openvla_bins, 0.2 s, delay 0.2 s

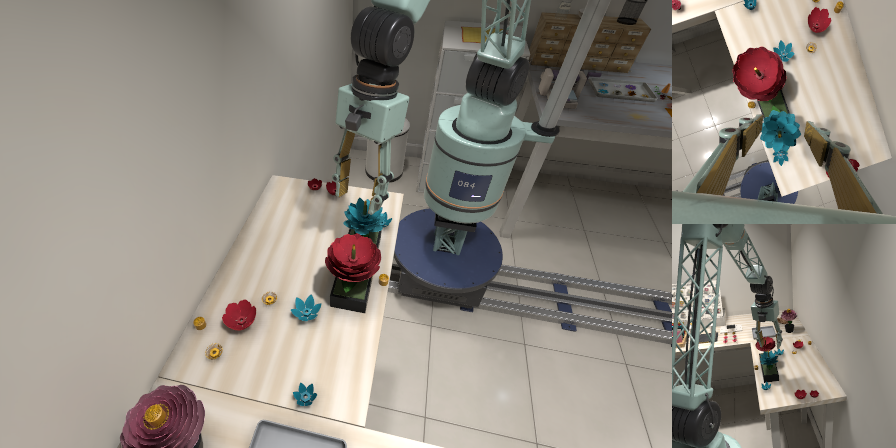R 52 -68 899, -9 78 62, -77 -45 46, 84. Base. Camera 788, 0 -71 -70

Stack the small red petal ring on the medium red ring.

104 141 115 131 121 119 121 128 128 128
